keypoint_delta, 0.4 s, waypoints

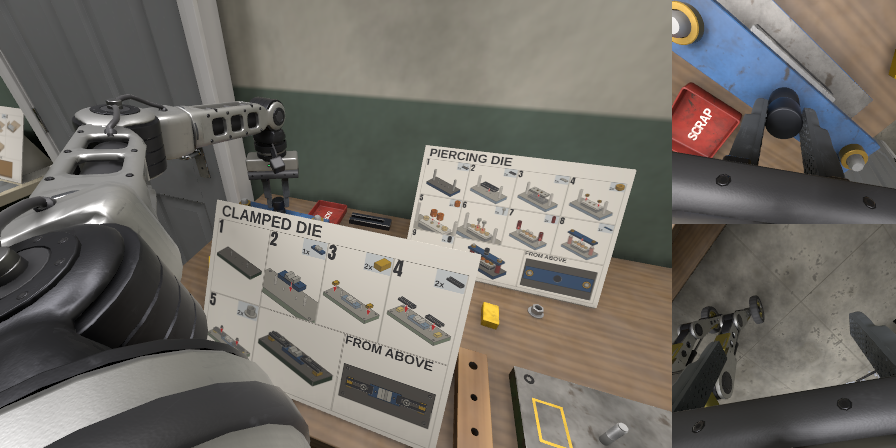R 493 153 -286, 0 100 0, 62 0 -79, 110. L -142 373 616, 0 100 0, -100 0 -10, 29. Base. Head 52 36. Camera 522, 0 58 81, 100 0 0

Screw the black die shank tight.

R500500500 L500500500529500508471500492 B500500500 E495499
